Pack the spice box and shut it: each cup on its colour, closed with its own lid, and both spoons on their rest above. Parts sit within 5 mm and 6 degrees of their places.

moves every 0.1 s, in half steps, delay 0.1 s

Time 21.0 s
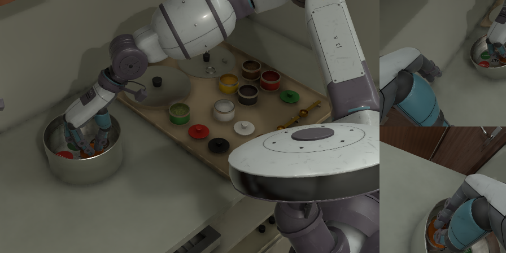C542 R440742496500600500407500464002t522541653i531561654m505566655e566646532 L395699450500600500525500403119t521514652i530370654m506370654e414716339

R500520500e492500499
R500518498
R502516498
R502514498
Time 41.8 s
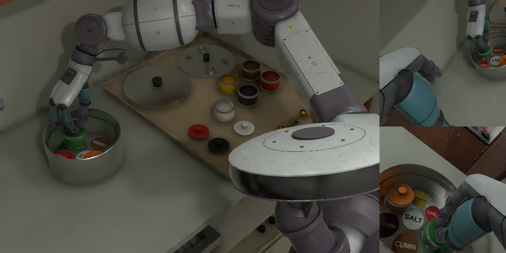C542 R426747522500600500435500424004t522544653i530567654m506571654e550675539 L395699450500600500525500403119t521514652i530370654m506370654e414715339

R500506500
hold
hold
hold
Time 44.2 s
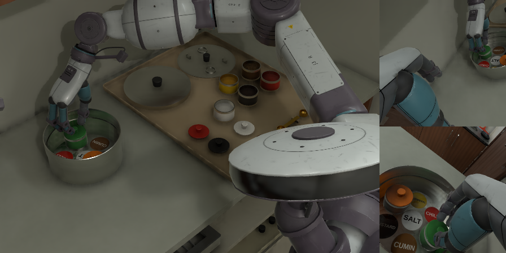C542 R426744522500600500435500424021t521538653i530579654m506578654e550675539 L395699450500600500525500403119t521514652i530370654m506370654e414715339

R500486500
hold
hold
hold
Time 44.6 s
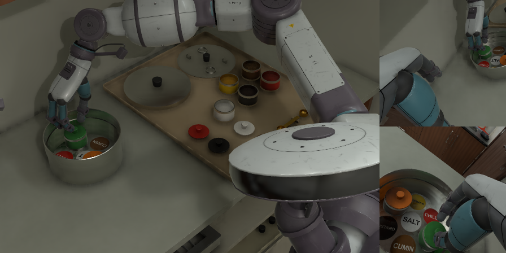C542 R426742521500600500435500424021t521538653i530579654m506578654e550674539 L395699450500600500525500403119t521514652i530370654m506370654e414715339

R500496498t500498500i499502500m500502500
R503488492500502500500
R508480487500506500500t500498500m500502500
R512476481500510500500
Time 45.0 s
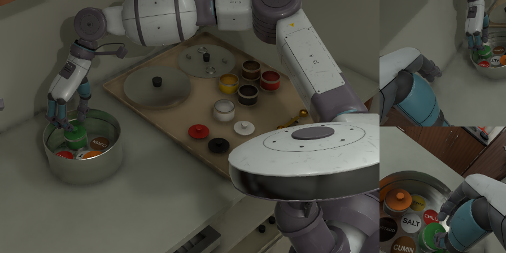C542 R426741521500600500434500425024t521536653i530580654m506580654e551673539 L395699451500600500525500403119t521514652i530370654m506370654e414715339

R519482472500514500500
R522492462500518500500
R529500455500524500500
R532500451500526500500
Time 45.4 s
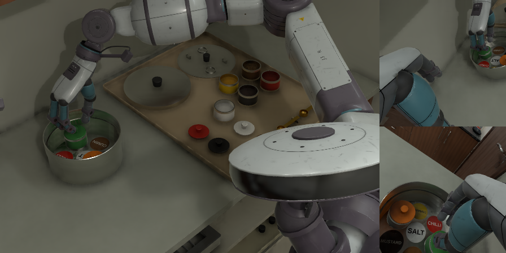C542 R429738516500600500427500431025t521535653i529581654m506581654e556669540 L395699450500600500525500403119t521514652i530370654m506370654e414715339

R532502447500526500500
R530502449500524500500
R527502453500522500500
R527500459500520500500
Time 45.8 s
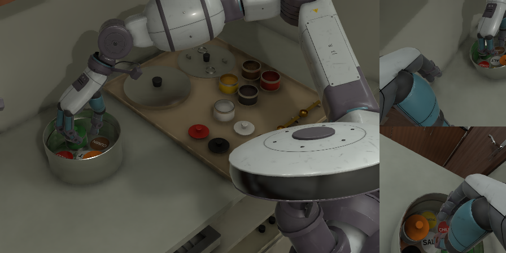C542 R436739504500600500415501447025t521535653i529581654m506581654e564661539 L395699450500600500525500403119t521514652i530370654m506370654e414715339

R522502464500518500500
R517508472500516500500
R510518479500510500500
R507524489
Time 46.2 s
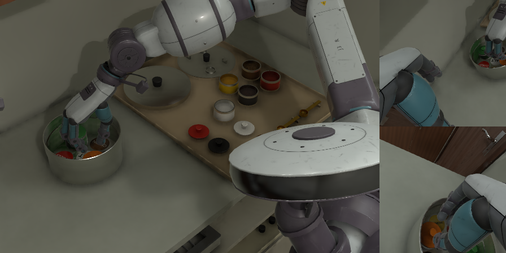C542 R440740498500600501409501458025t521535653i529581654m506581654e568653536 L395699450500600500525500403119t521514652i530370654m506370654e414715339

R502526496
R500524500
R500522500
R502518500
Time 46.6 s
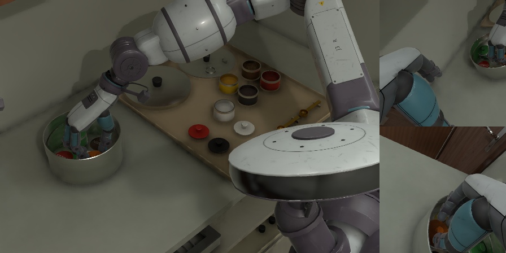C542 R441744497500600500409501459025t521535653i529581654m506581654e567653536 L395699450500600500525500403119t521514652i530370654m506370654e414715339

R502514500
R500510502
hold
hold
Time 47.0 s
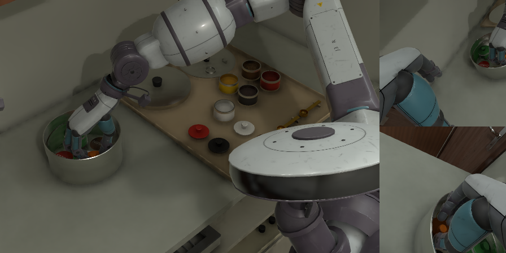C542 R441747497500600500409501459025t521535653i529581654m506581654e567654537 L395699450500600500525500403119t521514652i530370654m506370654e414715339

hold
Rt500502500m500499500
Rt500505500i500497500m500495500
R500502500
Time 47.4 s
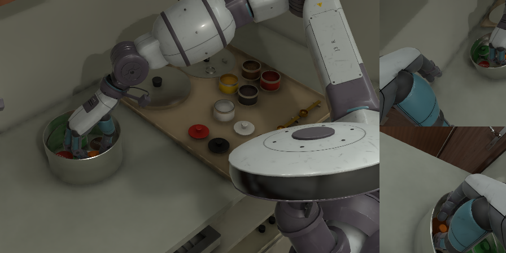C542 R441747497500600500409501459024t521536653i529581654m506580654e567655537 L395699450500600500525500403119t521514652i530370654m506370654e414715339

Rt500504500i500497500m500495500
Rt500504500i500497500m500495500
Ri500497500m500495500
Rt500504500i500497500m500495500
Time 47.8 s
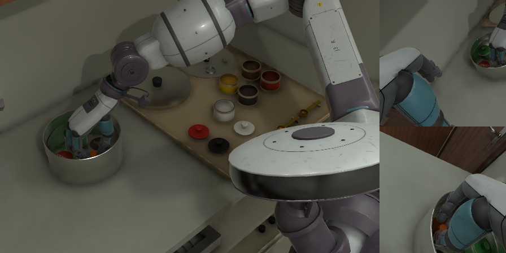C542 R441748497500600500409501459014t521541653i529577654m506574654e567655537 L395699450500600500525500403119t521514652i530370654m506370654e414715339

Rt500504500i500496500m500498500
Rt500499500m500501500
Ri500496501
R500500500i500496500m500500499
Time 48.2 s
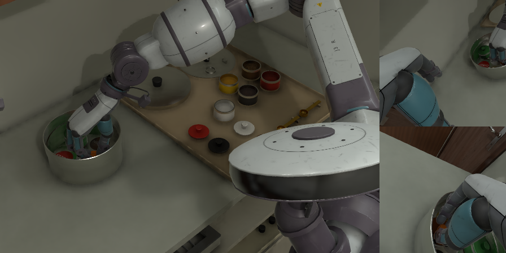C542 R441747497500600500409501459010t521542653i529573654m506572655e567655537 L395699450500600500525500403119t521514652i530370654m506370654e414715339

Rt500502500i501500500m500499500
Rt501506499i500499499m500498500
Rt501507498m500498499
Ri500498499m500497499
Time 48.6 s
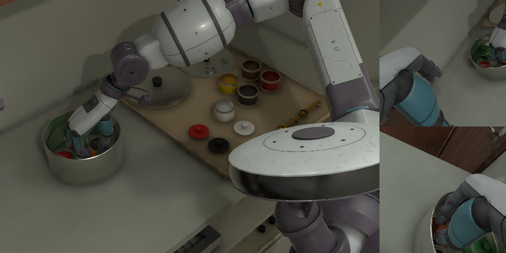C542 R441747497500600500409501459008t521543653i530572655m506572655e567655537 L395699450500600500525500403119t521514652i530370654m506370654e414715339

Rt500506498i500496498m500496498
Rt500507498i500495498
Rt500508498
R500498500
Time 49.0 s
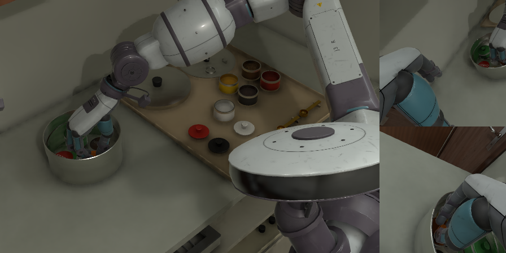C542 R441748497500600500409501459007t522544653i530571654m505571654e567655537 L395699450500600500525500403119t521514652i530370654m506370654e414715339

R500496500
R498494498t500508498m501496499
R498494496i500495499
R499498494
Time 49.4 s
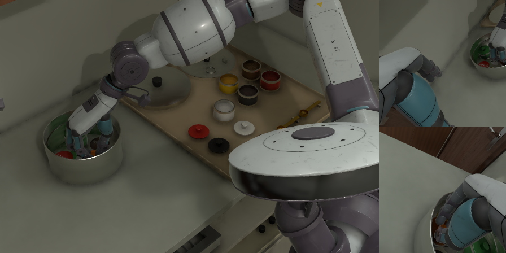C542 R441747497500600500409501459006t522545653i530571654m506571655e567654537 L395699450500600500525500403119t521514652i530370654m506370654e414715339

R501500494t500509498
R500504496t500509497
R500504498m500495498
hold
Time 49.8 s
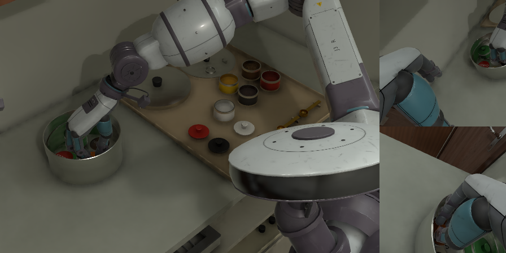C542 R441747496500600500409500459006t522545653i530570654m506571655e566654536 L395699450500600500525500403119t521514652i530370654m506370654e414715339

R500502500t500511497i499495498m500495497
hold
Ri500494498m500495498
hold
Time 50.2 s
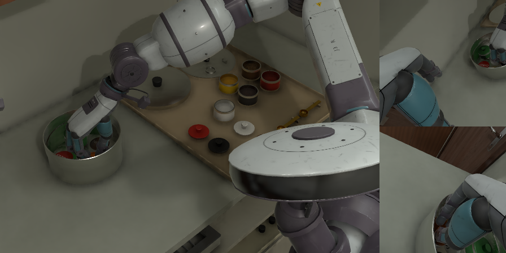C542 R441747496500600500409501459005t521545653i529570654m506571654e566654536 L395699450500600500525500403119t521514652i530370654m506370654e414715339

Rt500508498i500495499m500496499
Rt500503499i499499499m500499499
Rt500499500i499501500m500500499
Rm500501500
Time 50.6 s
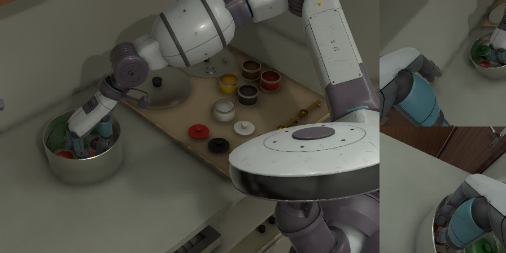C542 R441747496500600500409501459006t521544653i530571654m505572655e566654536 L395699450500600500525500403119t521514652i530370654m506370654e414715339

Rt500499500i500501500m500501500
Rt500499500i500501500m500501500
Rt500497500i500504500m501504500
Rt500494500i500507500m501507500
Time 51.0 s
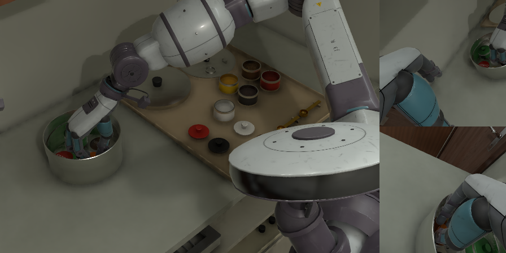C542 R441747496500600500409501459009t521543653i529572654m505573655e566654536 L395699450500600500525500403119t521514652i530370654m506370654e414715339

Ri500507500
Rt500497500i500503500m500503500
hold
R500498500m500499500
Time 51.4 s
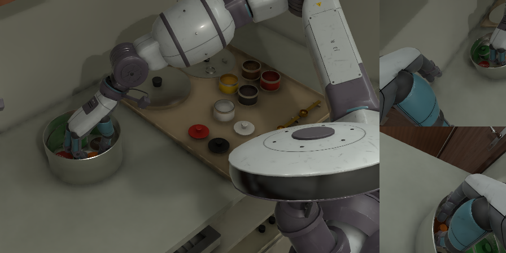C542 R441748496500600500409501459021t521538653i529579654m506579655e566654536 L395699450500600500525500403119t521514652i530370654m506370654e414715339

R500496498
R500494498
R500494498
R500494500
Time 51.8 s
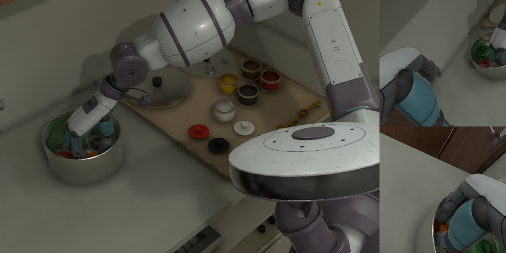C542 R441747496500600500409501459020t521537653i529578654m506578655e566654536 L395699450500600500525500403119t521514652i530370654m506370654e414715339

R500492502
R500488502
R500486500
R500482498
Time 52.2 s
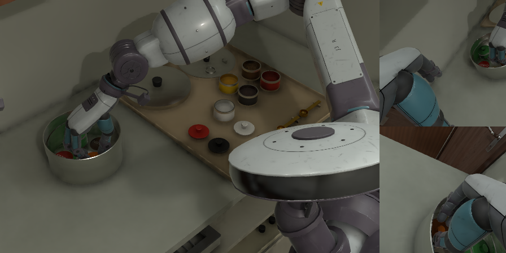C542 R441745496500600500409501459020t521537653i529578654m506578655e567653536 L395699450500600500525500403119t521514652i530370654m506370654e414715339

R500482500
R500488500
R500496500
hold
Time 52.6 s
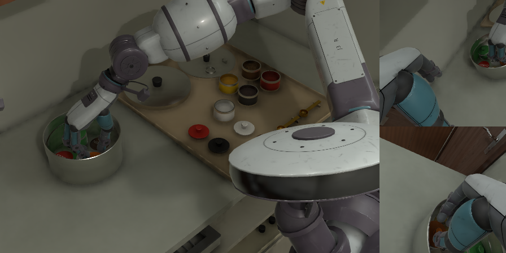C542 R441742496500600500409500459020t521537653i529578654m506578655e568653536 L395699450500600500525500403119t521514652i530370654m506370654e414715339

hold
R500492500t500497500i500503501m500503500
R502482500
R502468500i500503500
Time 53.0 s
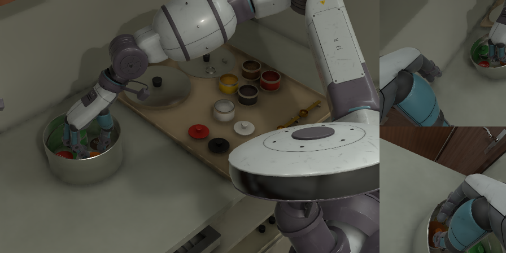C542 R441741496500600500409501459023t521536653i529579655m506580655e568652536 L395699450500600500525500403119t521514652i530370654m506370654e414715339

R504460500
R509448507
R523442515
R551458532498496500500
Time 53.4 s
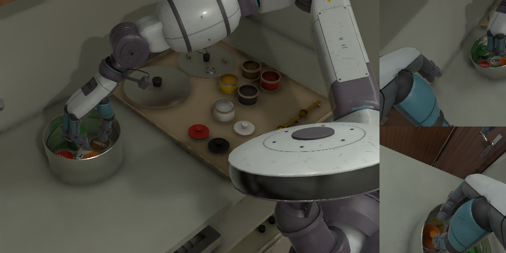C542 R442732496500600501409500459027t521535653i529581654m506581655e571651536 L395699450500600500525500403119t521514652i530370654m506370654e414715339

R577482547498492500500
R592500557500490500500
R596506555500490500500
R599510553500490498500
